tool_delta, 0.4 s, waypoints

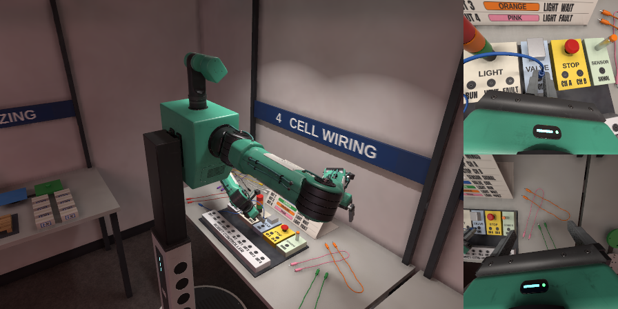R 429 752 1061, 24 94 25, 72 0 -69, 110. L 154 1002 1357, 61 76 21, 33 0 -95, 11. Base. Camera 1089, 0 42 91, 100 1 0

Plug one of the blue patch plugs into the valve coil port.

R500500500 L497500502500500500489 B500500500
